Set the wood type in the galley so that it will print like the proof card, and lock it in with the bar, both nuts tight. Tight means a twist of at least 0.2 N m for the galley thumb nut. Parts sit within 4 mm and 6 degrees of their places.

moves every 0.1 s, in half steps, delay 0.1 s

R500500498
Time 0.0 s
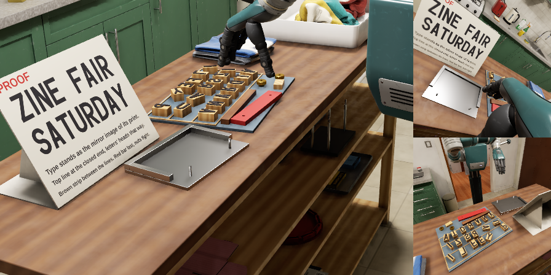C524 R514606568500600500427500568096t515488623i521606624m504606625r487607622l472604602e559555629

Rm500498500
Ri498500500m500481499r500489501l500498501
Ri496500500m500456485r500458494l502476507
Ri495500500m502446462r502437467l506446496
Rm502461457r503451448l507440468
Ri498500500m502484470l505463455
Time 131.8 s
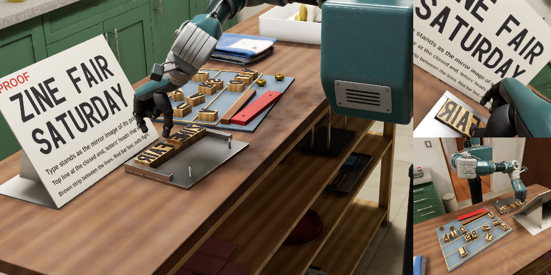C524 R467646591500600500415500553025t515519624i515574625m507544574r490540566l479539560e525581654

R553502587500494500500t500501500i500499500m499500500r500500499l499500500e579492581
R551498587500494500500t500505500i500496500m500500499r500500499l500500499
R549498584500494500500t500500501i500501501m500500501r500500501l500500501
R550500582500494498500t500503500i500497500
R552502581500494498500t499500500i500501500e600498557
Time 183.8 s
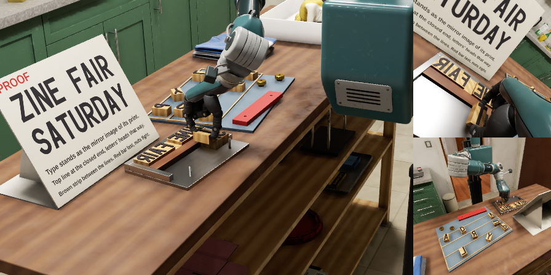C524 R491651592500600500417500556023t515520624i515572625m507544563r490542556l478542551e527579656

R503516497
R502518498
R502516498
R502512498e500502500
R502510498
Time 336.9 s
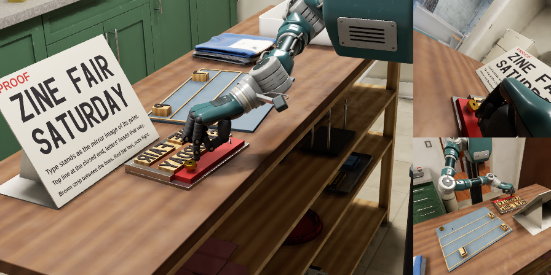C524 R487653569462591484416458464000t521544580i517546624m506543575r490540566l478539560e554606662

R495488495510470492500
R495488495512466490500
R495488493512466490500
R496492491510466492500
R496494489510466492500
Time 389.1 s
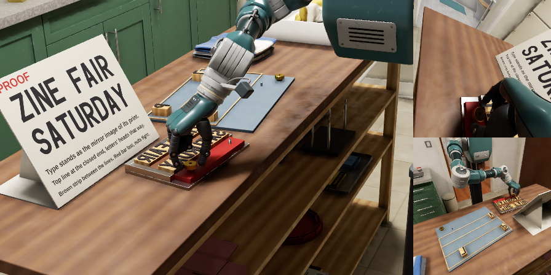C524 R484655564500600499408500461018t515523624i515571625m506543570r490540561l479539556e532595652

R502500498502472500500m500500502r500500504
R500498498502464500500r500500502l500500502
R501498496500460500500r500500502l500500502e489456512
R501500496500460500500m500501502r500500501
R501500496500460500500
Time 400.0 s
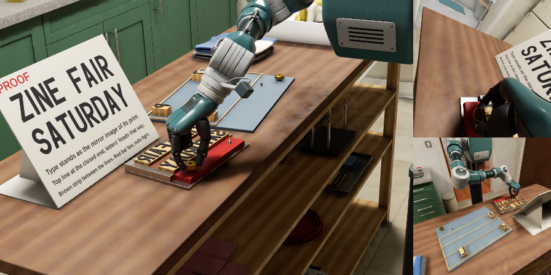C524 R484655564500600499408499461010t515529624i517563626m507545563r490543555l478542551e533596652

Rt501505499i500494499
Rt500499500i501500500
Rt500499500i501501500
Rt500498500i501501500
Rt500498500i500501500
Rt500496500i500504500m500499502r500499501l500499501
Rt500497500i499505499m500499505r500499502l500500503
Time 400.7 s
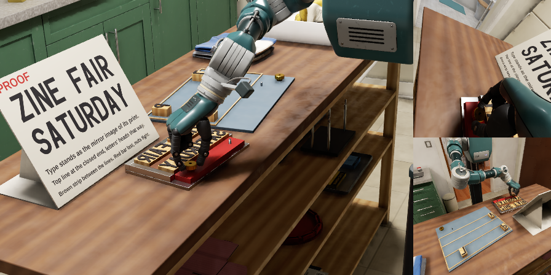C524 R484655564500600499408500461015t515526624i517567626m507545563r490543556l478542551e533596652

Ri498503499m500498507r500498506l500499504
Rm500499507r500499504l501498506
R500500498500498500500m500500506r500499506
R500500498500486500500m500500502r500499505l500500502
R500500498500472500500m500501502l500500502
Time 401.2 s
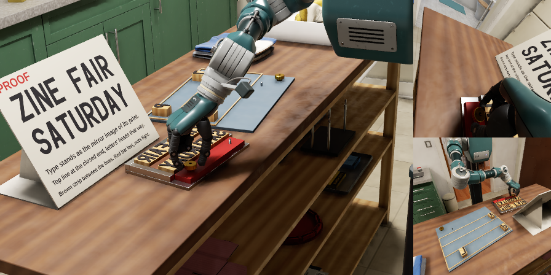C524 R484655564500600499408500460018t515524624i515570625m507543573r490541563l478540558e533595652

R498498498502462500500r500500502e491458514
R499500496502460500500
R499500496500460500500l501499501
R501500496498460500500
R500498500500462500500
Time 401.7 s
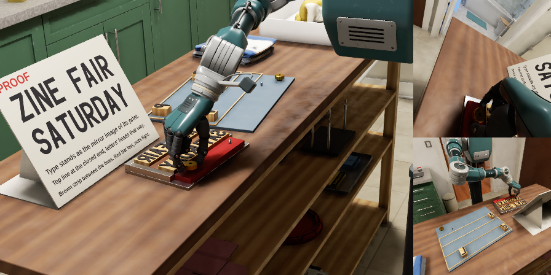C524 R484655563500600500426500433019t515524624i515570625m507544574r490540566l479539560e530585655

R502500498500462500500
R501500496500462500500
R501500496500462500500e472440488
R500500498500462500500
R502500498500462500500e484470488
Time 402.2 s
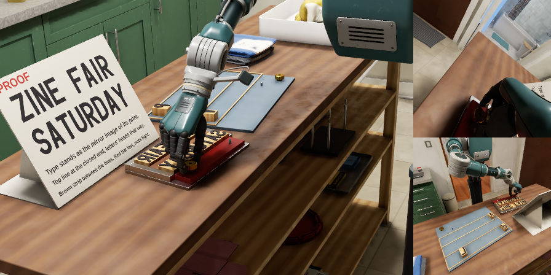C524 R484655564500600500452500412019t515524624i515570625m507544574r490540566l479539560e525572653

R502498498500462500500e497504495
R502500498500460498500
R502500498500460498500
R503500497500462500500
R503500497500476500500
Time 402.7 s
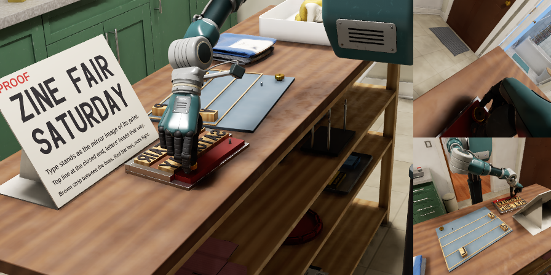C524 R484655564501600500484500401019t515524624i515570625m507544574r490540566l479539560e524576652

R503500497500490500500
hold
Rt500502500i500498500
Rt500505500i500496500
hold
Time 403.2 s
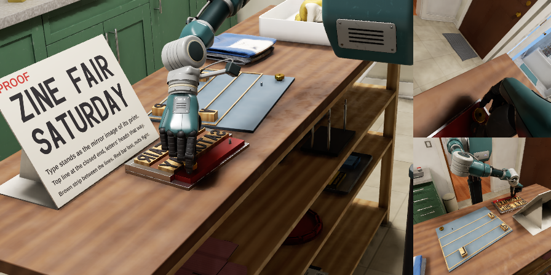C524 R484655564500600500491500400016t515526624i515569625m507544574r490540566l479539560e524577651

Rt500504500i500496500
Rt500499500i500496500
Ri500496500
R500500498500502500500t500501500i500499500
R500500498500514500500t501510498i501492498m500500499r500500499l500501499
R500500500500530500500t502518495i503485495m500500497r500500497l500500497
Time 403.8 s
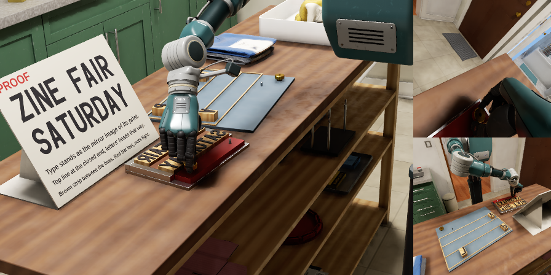C524 R484655564500600500490500400013t515527624i515565625m507544574r490540566l479539560e524576652

R500498498502538500500t502521493i503480493l501500497e495462503
R500498498502538500500m500500497r500500497l501500497
R501498496500538500500i503479493m500500497r500500497l501501497
R500498498500540500500t503520494m500500497
R500498498500540500500m500500497r500500497l500500498
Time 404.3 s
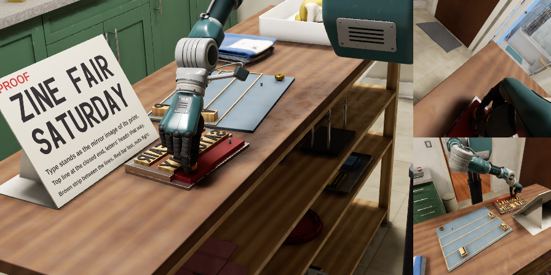C524 R484655564500600500460500409010t514529624i515564625m507544569r490540561l479540555e524571653

R501500496500540500500i503480493m500500497l500500498
R501500496500540500500m500500497r500501497l500500498
R503500497500538500500e519546506
R502500498500538500500m500500497l500501499
R500500498502540500500m500501498r499501498l500501499
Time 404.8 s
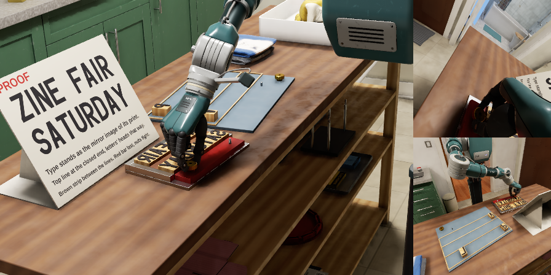C524 R484655564501600499432500427010t515529624i515564625m507544565r490541558l479540552e529582655

R500500498502540500500
R500498498500538500500
R500498498500538502500r500502499l500501499
R502498498500536502500e501530486
R503498497502524500500
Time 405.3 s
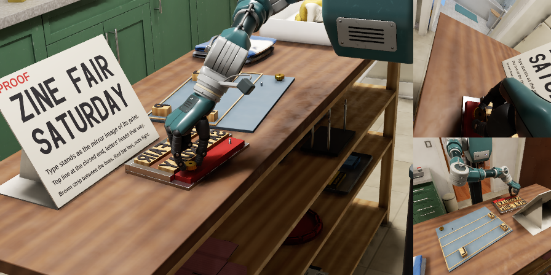C524 R484655564500600499411500454010t515529624i515564625m507545563r490543556l478542551e532593653

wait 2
R500500498500500500500
hold
Rt501510497i502490497
Rt500501500i500500501
Rt500499500i500501500
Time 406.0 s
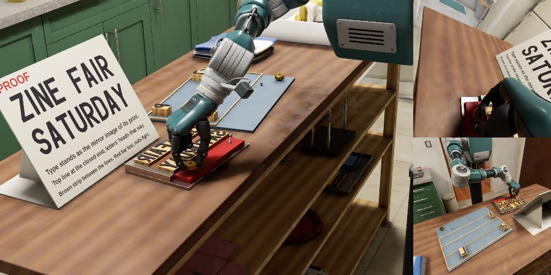C524 R484655564500600499408500461013t515528624i515565626m507545563r490543556l478542551e531593652

Rt500499500i500501500
Rt500498500i500502499
Rt500498500i500502500
Rt500496500i500503500
Rt500497500m500499503r500498502l500499502
Ri500502500m500499506r500499504l500499503
Rm499500506r500498507l501498506
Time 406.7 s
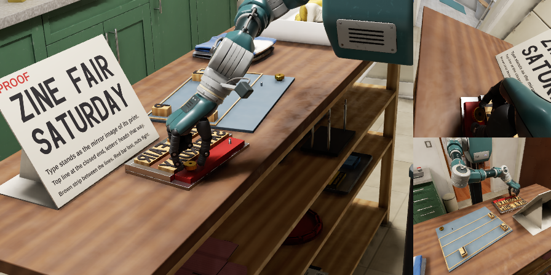C524 R484655564500600499408500461018t514524624i515569626m507544566r490542558l478541552e531593652

R503500497500492500500m499500506l500499504
R502500498500478500500m500499505r500500504l500500502
R500500498500466500500r500500502l500500502
R500500498500462500500m500500502r500500502
R500500498500460500500
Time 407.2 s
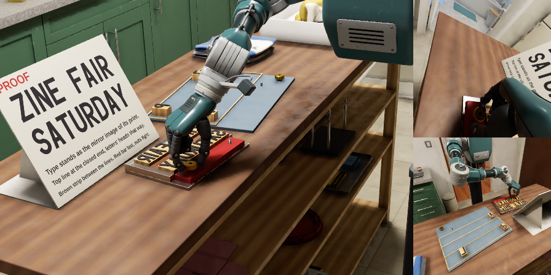C524 R484655564500600500417500444018t514523624i515570626m507543573r490541564l478540558e531589654

R502500498500460500500r500500502l501500501e489452506
R501500496500462500500m500500501r500499501
R501500496500462500500l500500501
R501500496500462500500l500499501
R500498498500462500500
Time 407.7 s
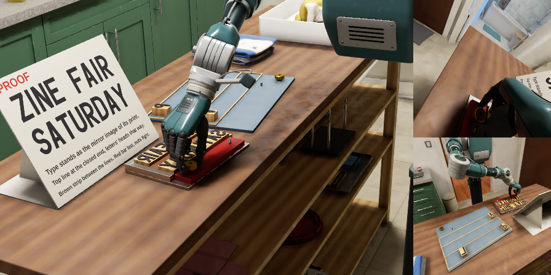C524 R484655564500600500441500419018t514523624i515570626m506543574r490540566l478539559e527577654

R501498496500462500500
R501498496500462500500e481462486
R500498498500462500500e493494492
R500500498500460500500e504524501
R500498500500460500500
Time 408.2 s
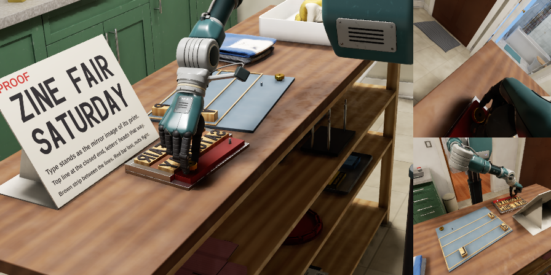C524 R484655564500600500471500404018t514523624i515570626m506543574r490540566l479539559e524571652

R503502497500460500500
R503498497500468500500
hold
hold
R500500498500500500500
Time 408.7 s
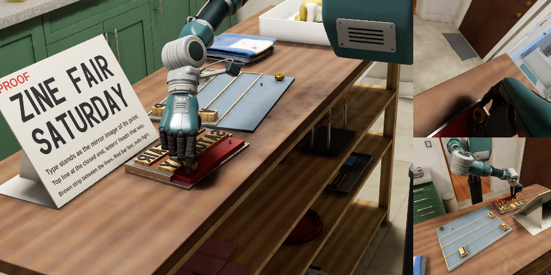C524 R484655564500600500491500400018t514523624i515570626m506543574r490540566l479539559e524576651

Rt501505500i500494500
hold
Rt500505500i500494500
Rt500499500i500494500
Rt500504499i500495499
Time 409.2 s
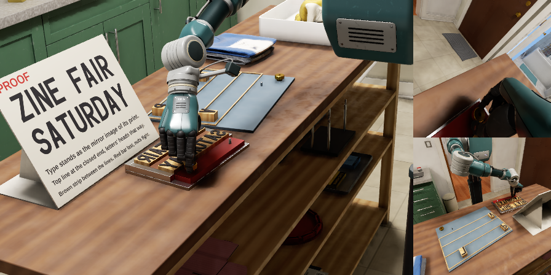C524 R484655563500600500491500400012t515527624i515564626m506543574r490540566l479539559e524576651

Rt501513497i502487496m500500497r500501498l500501498
Rt502521494i503481493r500500497l501500497
Rt502522493i504479492m500500497r500500497l501501497
R502500498500508500500t502523493i504478492m500500497r500500497l501501498
R500500498500522500500m500500497r500500497l500500498
R500500498502534500500m500500497r500500497l500500498
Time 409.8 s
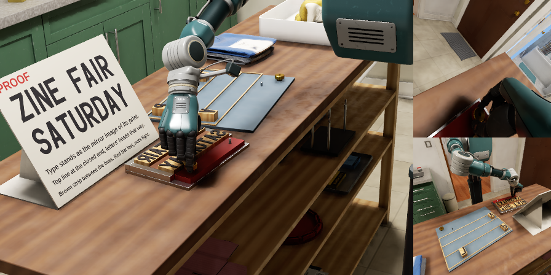C524 R484655564500600500485500401009t515529624i517563626m507544569r490540561l479540555e524575652

R502500498502538500500m500500497r500500497l500500498
R503500497500538500500e507496508
R502500498500538500500t504522493m500500497r500501497l500501498
R502502498500540500500
R502502498500540500500t505522493m500500497l500501498
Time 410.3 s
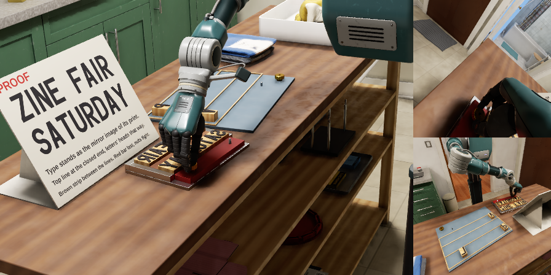C524 R484655564500600500454500411009t513529624i517563626m507544565r490541557l479541552e526574654

R502500498500540500500
R502500498500540500500m500501498r500501499l500501499
R502500498500540500500
R503500497500540500500
R503500497502538500500t505522493r499502499
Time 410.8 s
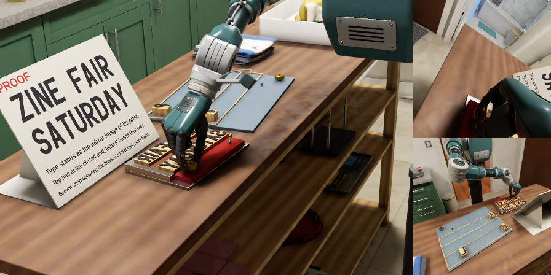C524 R484655564500600499426499432010t514529624i517563626m507545563r490542556l478542551e531586655

R503500497502538498500
R501500496500540498500
R503500497500540500500e503534484
R503500497500530500500
R503500497502516500500
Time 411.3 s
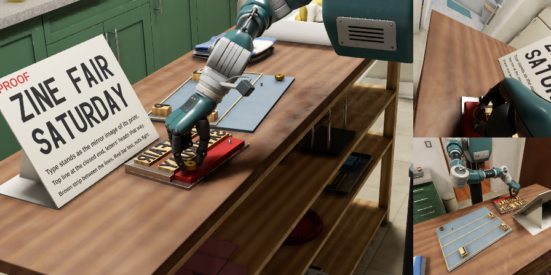C524 R484655564500600499409499459010t515529624i517563626m507545563r490543555l478542551e533595652

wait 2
Rt504516495i502483494
Rt501506499i500494499
Rt500499500i500501500
Rt500499500i500501500
Rt500498500i500501500
Rt500498500i500501500
Rt500495500i500505499m500500502r500499501l500499501
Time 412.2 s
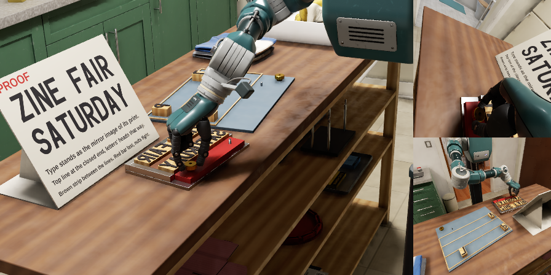C524 R484655564500600500408500461014t514527625i516567626m507545563r490543555l478542551e533596652

Rt501497500m500499506r500499502
Ri499503499r500498506l501498505
Ri499500500m500500506r500499504l501499503
R500500498500498500500m500500506r500499506l501499505
R501500496500484500500r500499505l500499504
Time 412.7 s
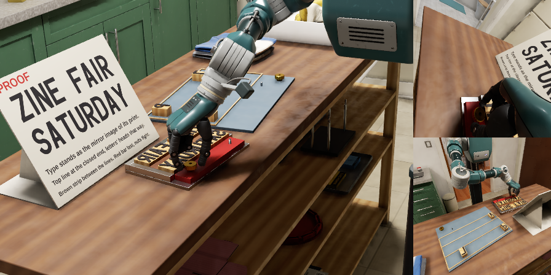C524 R484655564500600500408500461018t515524625i515570625m507544571r490541561l479540555e533596652

R501500496500470500500l500499504
R500500498500462500500m500500501r500500502
R500500498500462500500
R500500498500462500500e488456510
R500500498500462500500
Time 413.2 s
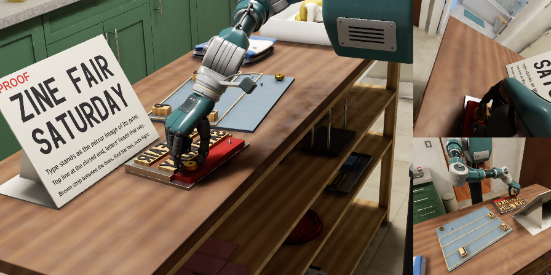C524 R484655564500600500424500435018t515524625i515570626m507543574r490540566l478539559e531588655

R500500498500460500500
R500500498500460500500
R500498498500462500500
R502498498500462500500
R500500498500462500500
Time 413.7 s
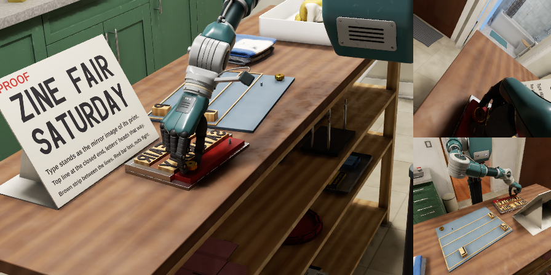C524 R484655564500600500450500414018t515524625i515570626m507543574r490540566l478539559e527576654

R498500498500462500500e482470488
R498500498500462500500e493500492
R502500498500462498500
R505498497500460498500
R505500495500462500500
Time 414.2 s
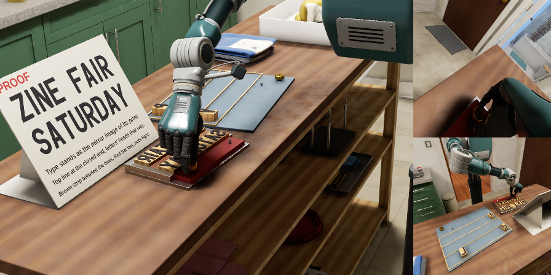C524 R484655564500600500480500402018t515524625i515570626m507543574r490540566l478539559e524574652

R503498495500476500500
R501500496500490500500
hold
Rt500503500i500497500
Rt500506500i500495500
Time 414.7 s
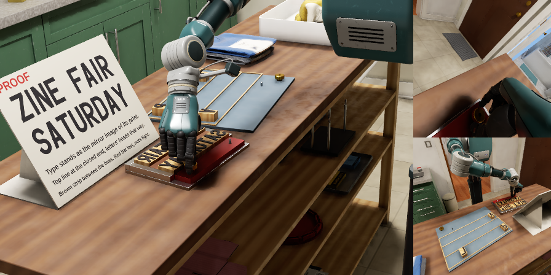C524 R484655564500600500491500400017t515524625i515569626m507543574r490540566l478539559e524577651

Ri500495500
Rt500502500i500494500
Rt500500499i500494500
Rt500505499i500495499
Rt501514496i502489496m500500498r500500498l501501498
Rt502522493i503482493m500500497r500500497
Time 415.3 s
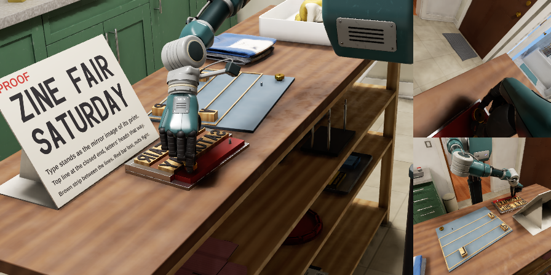C524 R484655563500600500491500400012t515527625i515563626m507543574r490540566l478539559e524577651

R502500498500502500500t502523492i503480492m500500497r500500497l501500497
R500500498500516500500m500500497r500500497l500500498
R500498498500530500500t502522493m500500497r500500497l500500498
R500498498500538500500m500500497r500500497l500500498e495464503
R500500498502538500500m500500497r500501497l500501498
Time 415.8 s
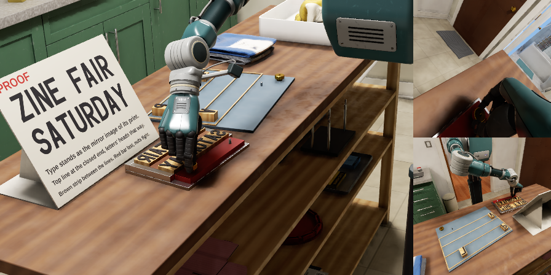C524 R484655564501600500478500402009t514529624i515563625m507544569r490540561l479540555e524573652

R500500498502538500500
R502498498500538500500m500500497r500501497l500501498
R502498498500540500500
R502500498500540500500
R502500498500540500500t503521493m500501498r500501499l500501498
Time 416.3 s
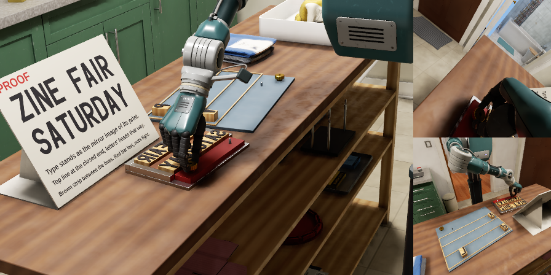C524 R484655564501600500447500415009t514530624i515564625m507544565r490542557l478541552e526576654

R501500496500538500500
R500500498500538500500
R500500498502540500500e513540497
R500500498502540500500
R501498496502540500500
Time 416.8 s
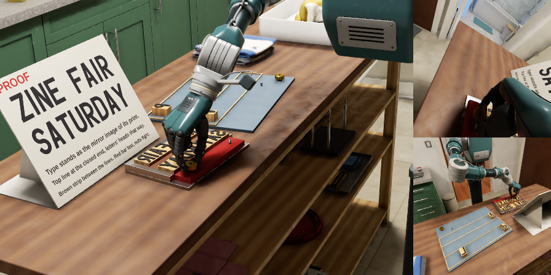C524 R484655564501600500422500437010t514530624i515564625m507545563r490542556l478542551e531587654

R502498498500538502500
R502500498500536502500
R502500498500524500500
hold
hold
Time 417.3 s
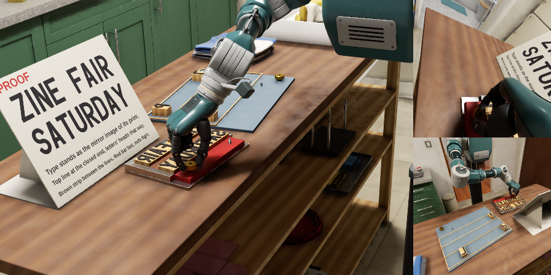C524 R484655564500600499408500461010t515530624i515564625m507545563r490542556l478542551e532594652

Rt503516496i503484495
Rt501505499i501494499
Rt500499500i500501500
Rt500499500i500501500
Rt500498500i500501500
Rt500498500i500501500
Rt500496500i500503500
Rt500497500i500503499
Rm500500501r500500501l500500501
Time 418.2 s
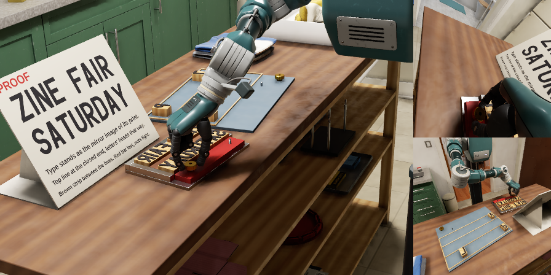C524 R484655564500600499408500461016t515525624i515569626m507545563r490542556l478542551e532594652

Rm500499505r500499502l500498504
R500500498500498500500m500498507r500498506l500499503
R500498498500486500500m499499507r500500504l501498505
R500498498500470500500m499500506r500500503l500500503e493470513
R498498498500462500500m500500502r500500502l500500503
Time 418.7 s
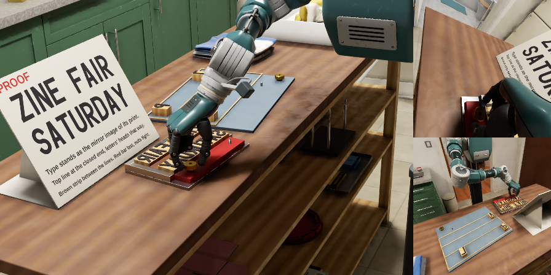C524 R484655564500600499410500455017t514524624i515570625m506543571r490541561l478540556e532592653

R499500496500460500500m500500502r500500502l500500502
R501500496500462500500m500500502r500500502
R501500496500462500500r500500502l500500501
R501500496500462500500m500501501l501500501e480446500
R499498496500460500500r500499502
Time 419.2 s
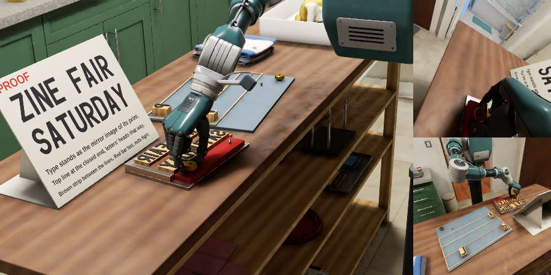C524 R484655564500600500430500428017t514524624i515570625m506543574r490541565l478540558e529581655

R500498498500460500500
R500500500500462500500l500499501
R502500500500462500500e482460488
R500500498500462500500e490484490
R501500496500462500500
